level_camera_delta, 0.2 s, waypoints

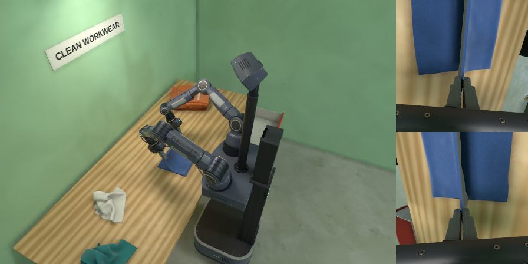R -138 1276 1366, 44 88 -18, -82 47 33, 2. L -231 1277 1137, 44 88 -17, 82 -47 -33, 3. Base. Camera 2184, 0 68 73, 100 1 0

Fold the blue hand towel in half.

R485518507499500496498 L486519506498500496502 B500500500
